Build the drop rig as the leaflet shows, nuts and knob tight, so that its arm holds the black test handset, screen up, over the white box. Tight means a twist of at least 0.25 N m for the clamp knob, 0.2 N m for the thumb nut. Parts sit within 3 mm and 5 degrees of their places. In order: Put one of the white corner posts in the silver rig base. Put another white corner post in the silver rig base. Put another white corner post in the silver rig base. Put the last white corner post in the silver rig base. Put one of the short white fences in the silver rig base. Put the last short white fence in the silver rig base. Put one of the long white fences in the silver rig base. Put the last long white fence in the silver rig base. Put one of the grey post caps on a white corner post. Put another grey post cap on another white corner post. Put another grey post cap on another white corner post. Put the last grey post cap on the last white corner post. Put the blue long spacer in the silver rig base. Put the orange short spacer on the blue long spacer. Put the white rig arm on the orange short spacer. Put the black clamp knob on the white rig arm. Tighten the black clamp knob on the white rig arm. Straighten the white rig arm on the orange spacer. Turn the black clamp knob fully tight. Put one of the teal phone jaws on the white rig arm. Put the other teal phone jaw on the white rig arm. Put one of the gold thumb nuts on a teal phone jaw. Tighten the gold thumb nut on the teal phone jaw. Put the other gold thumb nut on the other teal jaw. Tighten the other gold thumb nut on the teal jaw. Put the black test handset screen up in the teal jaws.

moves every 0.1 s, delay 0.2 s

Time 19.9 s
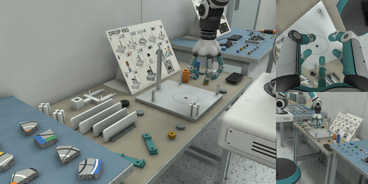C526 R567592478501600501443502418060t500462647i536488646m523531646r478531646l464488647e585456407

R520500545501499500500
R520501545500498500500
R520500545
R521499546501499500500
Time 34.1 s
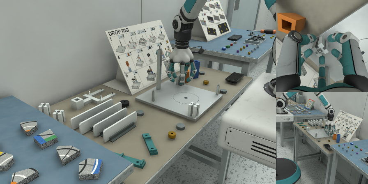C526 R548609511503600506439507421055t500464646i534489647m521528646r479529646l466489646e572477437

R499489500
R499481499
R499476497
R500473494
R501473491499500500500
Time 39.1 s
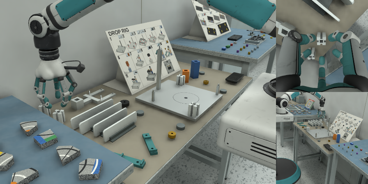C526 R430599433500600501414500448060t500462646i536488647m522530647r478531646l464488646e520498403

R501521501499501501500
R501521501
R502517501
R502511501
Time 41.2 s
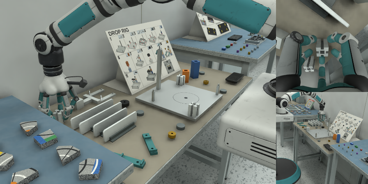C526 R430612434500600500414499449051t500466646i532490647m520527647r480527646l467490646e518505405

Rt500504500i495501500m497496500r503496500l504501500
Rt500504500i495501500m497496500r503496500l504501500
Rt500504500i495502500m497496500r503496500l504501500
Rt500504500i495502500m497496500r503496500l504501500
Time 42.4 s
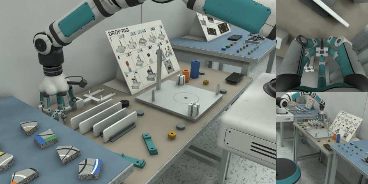C526 R430612434500600500414499449031t500477647i521493647m513518647r485520647l478493647e518505405

Rm489487491
Ri486508491
Rt500508496m488490492r512484490
R502496500l514507492
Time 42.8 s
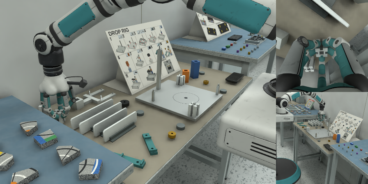C526 R430612434500600500414499449025t500481645i516492646m512514646r486519647l480492646e518505405

R502491500
R502482500
R501471500i487509492m488490492l514508492
R502464501
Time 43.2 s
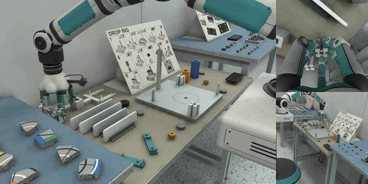C526 R430610434499600500414499449025t500481645i516492646m512514646r485519647l480492646e518504404

R505463501m487490492r512483489
R513469503
R522477505500502500500
R533486508500503499500
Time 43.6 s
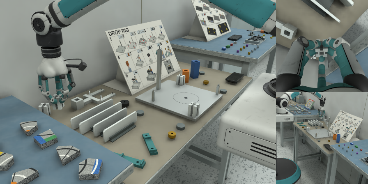C526 R432596435499600500414499449025t500481645i516493646m512515646r485519647l480492646e521496403

R544492512500504499500
R550495515500504500500t500506497i488508493m487490491r514482489l514509492
R551496515500504500500t500507496i487508492m486489490r515481487l515510491
R550497514500505500500t499509495i485509490m485487488r516480485l517511489
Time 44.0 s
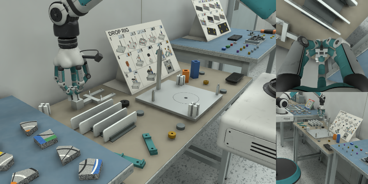C526 R447591439500600500412500453025t500481645i516493646m511515646r485519647l480492646e530484404

R549497513500505499500t499510495i483510489m483485487r517478484l519512488
R549497513500504499500t499505497i489508493m487490491r514482488l514510491
R548498513500504499500t499507496i487508492m485488489r515480486l516511490
R548499514500505500500t499505498i490508494m487490491r514482488l514510492
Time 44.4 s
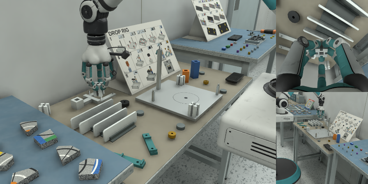C526 R468590445500600500409500459025t500482645i516494645m511515646r485519647l480493646e543472405

R549499515500505500500t499505498
R550499515500504499500t499505498m486490491
R549498513500504499500t499506497i489508493m486489490r515481486l515511490
R548498512500504499500t499505497i490508494m486490491r515482487l514511491
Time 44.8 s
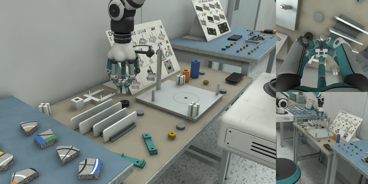C526 R489590451499600500406499466025t500481645i516494646m511515646r485519647l480493646e554465405

R549498512500504500500t499507496i488508492m485488489r516480485l516512489
R548497513500505500500t499505498i491508494m486490491r515481487l513511491
R547496513500505499500t499504498
R547496514500504499500t499505498i490508494m485489490r515480486l514511491
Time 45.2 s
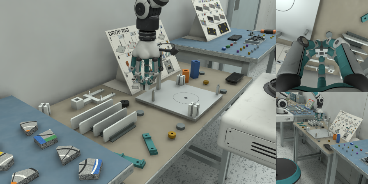C526 R512589458499600500404499473025t500482645i516494645m511515646r485519647l480493646e568459404

R547497514500504499500t499507496i487509492m484488488r517478484l516512489
R547499514501505499500t499509495i485510490m482486486r518477482l518513487
R546500516501506500500t499509495i484510490m482485486r519476481l519514487
R547500517500506500500t499508495i485510490m482486486l517513488
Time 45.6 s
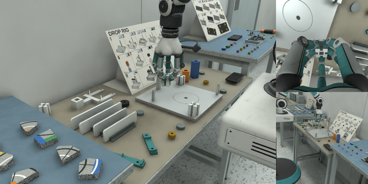C526 R530588463500600500402500478025t500482645i516494645m511515646r485519647l480493646e575457403

R549500517500506499500t499508496l517513489
R550500517500506499500t499508496
R550499518500506499500t499507497r519475481
R549499519500506499500t499507497i486510491
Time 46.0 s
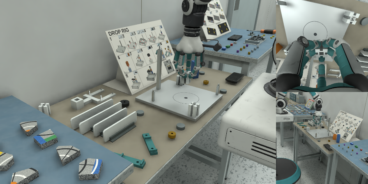C526 R551588471499600500401499487024t500482644i516494645m511515645r485519647l480493645e582455404

R547499519501507499500t499507496r519475480
R545500517501507499500t499507496l517514488
R543501515500506499500t499507496i487510491
R535502513500505500500t499507496
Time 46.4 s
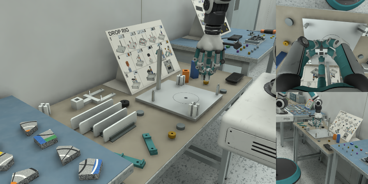C526 R574589480500600500400500499024t500482645i516494645m511515645r485519647l480493646e589456407

R524503510t499507497
R514505506500501499500t499504498i491509494m484489489r517478483l513513491
R506506503500501499500t499502499i494509496m487491492r515481487l511511493
R501506501t499502499
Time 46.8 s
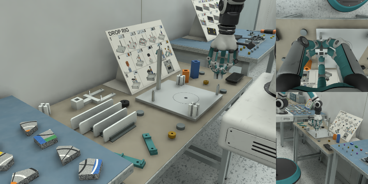C526 R585590484499600500400499503024t500482645i516494645m511515645r485519647l480493646e592457410

R500506500t499503499m486490491
R500506499t499503498l513512491
R499504499t499503498
Rt499503498
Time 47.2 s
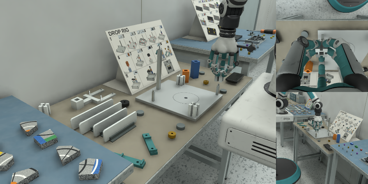C526 R586593484500600500400500504025t500481645i516494646m511515646r485519647l480493646e592458414

Rt499503499l512511492
Rt499503499
Rt499503499
Rt499503499l513512492
Rt499503498
Rt499503498
Rt499503499
Rt499503499l512511492
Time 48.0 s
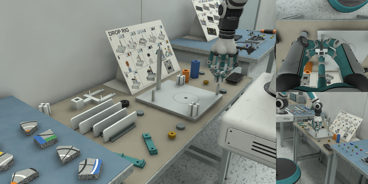C526 R585594484500600500400500504025t500481645i517494646m511515646r485519647l480493646e592458414

Rt499503499
Rt499503499l513511492
Rt499503499
Rt499503498
R500500499t499504498
R500501498501500501500t499503498
R501502497502500502500t499503499
R502502497502501502500t499503499
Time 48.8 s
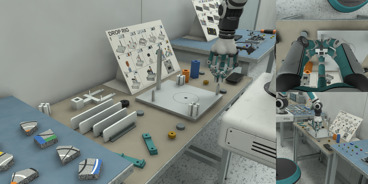C526 R585594484500600500400500504025t500481645i517494646m511515646r485519647l481493646e592458414

R502503497501501502500t499503499
R501503498t499503498
R500503498t499503498
R500503499t499503498
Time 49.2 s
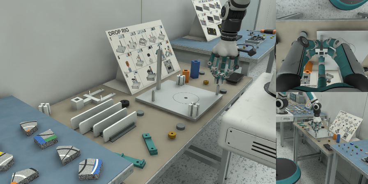C526 R586596483497600502400497505025t500481645i517494646m511515646r485519647l481493646e592458413

R500502499t499503499
R499501500t499503499
Rt499503499
R500500500t499503498
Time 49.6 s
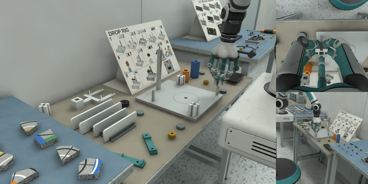C526 R585597483497600502400497505025t500481645i517494646m511515646r485519647l481493646e592458414

Rt499503498
Rt499503498i493509495
Rt499503499
R501499499t499503499
R501499499500499501500t499503499
R502500499t499503499
Rt499503499
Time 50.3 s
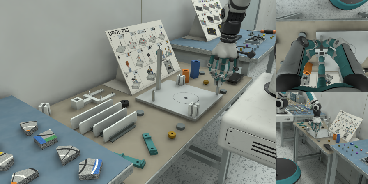C526 R585597483497600502400497505025t500481645i517494646m511515646r485519647l481493646e592458414

R501502499t499503498
R500503500t499503498
R500503500t499503498
R501504499t499503499
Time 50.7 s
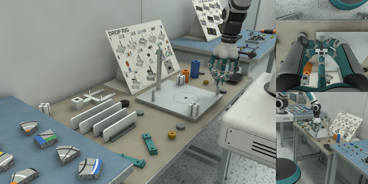C526 R586598483496600502400496504025t500481645i517494646m511515646r485519647l481493646e592459415

Rt499503499
R501502499t499503499
Rt499503498
Rt499503498
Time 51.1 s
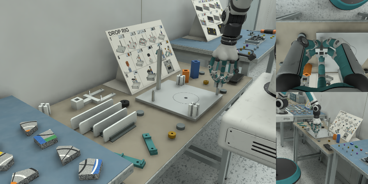C526 R586599483496600502400496504025t500481645i517494646m511515646r485519647l481493646e592459416

Rt499503498
Rt499503499
Rt499503499
R500501499t499503499
R500503499t499503499
R500507499499500499500t499503498
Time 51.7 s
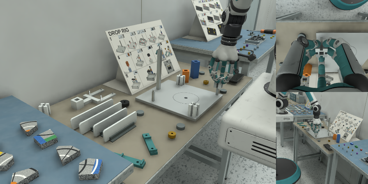C526 R586600483496600502400496504025t500481645i517494646m511515646r485519647l481493646e592459416

R499509499t499503498
R499510500t499504498i491510494m485489490r516480486l514512491
R500510500500500499500t499503499i493509495r515482487l512511492
R501509500t499503499
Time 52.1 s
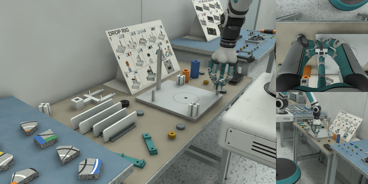C526 R585602483497600501400497504025t500481645i517494646m511515646r485519647l481493646e592460419

R501508500t499503499
R501506500t499503499
R501505499t499503498m486490490
R500503499t499503498
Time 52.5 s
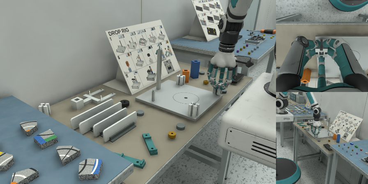C526 R586607483498600501400497504025t500481645i517494646m511515646r485519647l481493646e592462422

R500502500t499503498
Rt499503499
Rt499503499
R500500499t499503499
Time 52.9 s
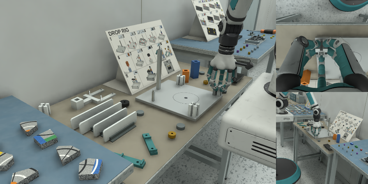C526 R585609483497600501400497504025t500481645i517494646m511515646r485519647l481493646e591463423

Rt499503499
Rt499502499i494505496m490491493r512486491l510507494
Rt500501499i498502499m496497498r504495497l503503498
Rt500499500i501500500m500501500r500501500l499500500
Rm500501500
Rt500499500m500501500r500501500l499500500
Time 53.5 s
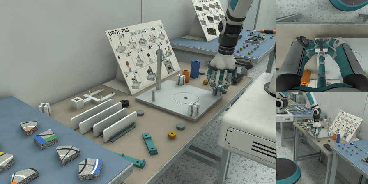C526 R585609483497600501400497504026t500481645i517493646m511515646r485519647l480492646e591463423

Rt500499500i501500500m500501500
Rt500496500i504500500m501503500r499502500l497500500
Rt500493501i510498500m505507500r497505499l493499500
Rt500489501i513497500m508512500r495508499l487497500
Rt500488500i513496500r495508499l488497500
Rt500492501i509497501r497505500l493498501
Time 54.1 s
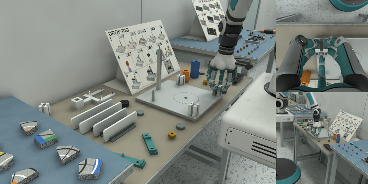C526 R585609483497600501400497504035t500476646i521493646m514519646r483523647l476492646e591463424

Rr499501500
hold
Rt500499500
hold
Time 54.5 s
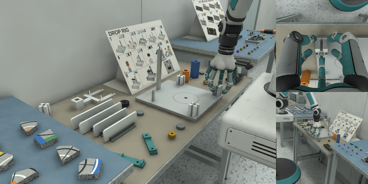C526 R585609483498600501400497504056t500464647i534489647m521529646r478529646l466489647e591463424

hold
R500495499t500498500i502499500m501502501r499502501l498500500
R500490499r499502501
R500481499r499501500
R500473499i501500500m501501500
R498470497
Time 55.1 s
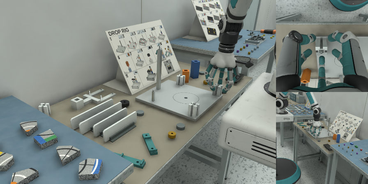C526 R585605483498600501400497504059t500462647i536488647m522530647r478530647l464489647e592461420

R492473494500499500500
R480481490500497500500
R468489487500496500500
R459494483499495499500
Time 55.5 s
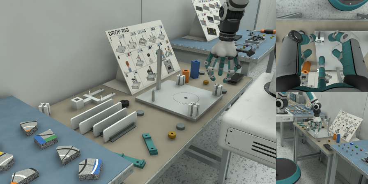C526 R581594481498600502400498502060t500462647i536488647m522531647r477530647l464489647e591457411

R455496481499495499500
R454497481500495500500
R454498480500495500500
R453499480499494500500
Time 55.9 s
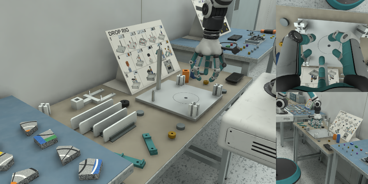C526 R565592474499600501400499495060t500462647i536488647m522531647r477530647l464489647e587456407

R453500481499494501500
R453499481499495501500
R453498481500495500500
R453498482500495500500
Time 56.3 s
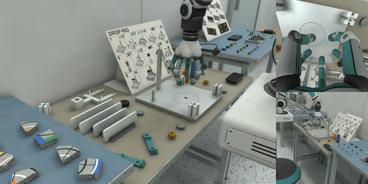C526 R544592466500600501401500487060t500462647i536488647m522531647r477530647l464489647e581456404

R453498484500495501500
R454498487500494502500
R454499489501494503500
R453500492501494503500
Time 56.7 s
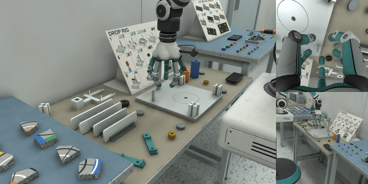C526 R523591458500600501402501479060t500462647i536488647m522531647r477530647l464489647e573457403

R452500493501494503500
R451500494501494503500
R452499494501494504500
R452500495502494504500
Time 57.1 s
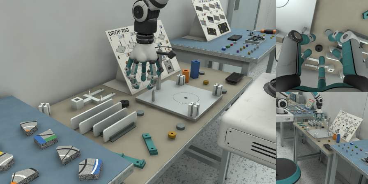C526 R502591455497600503404498470060t500462647i536488647m522531647r477530647l464489647e564460404

R452500496502494503500
R452501495502495503500
R451500493501495503500
R450499491501494504500
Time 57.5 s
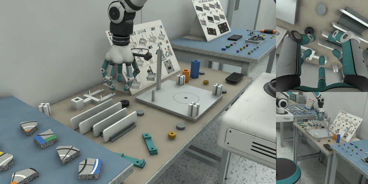C526 R480591452493600505408495462060t500462647i536488647m522531647r477530647l464489647e554466405

R450499491502494504500
R451500492502494503500
R451502494502494503500
R452502495502494503500
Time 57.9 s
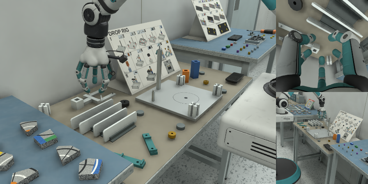C526 R458592449489599506411493454060t500462647i536488647m522531647r477530647l464489647e543473406

R452501495501494503500
R453500495501494504500
R455500495502495504500
R463502496502496503500
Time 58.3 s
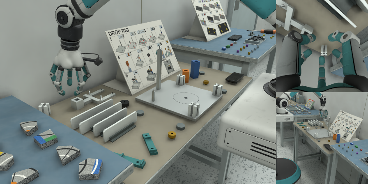C526 R433593446484598507417491445060t500462647i536488647m522531647r477530647l464489647e528487406

R472504498501497502500
R482505500
R489506502500499501500
R492507503
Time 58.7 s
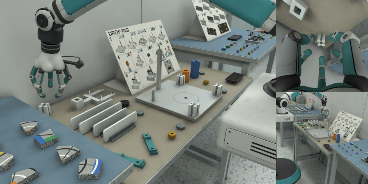C526 R420594445482598508420490441060t500462647i536488647m522531647r477530647l464489647e522496406

R494508503
R496505502
R499502501
hold
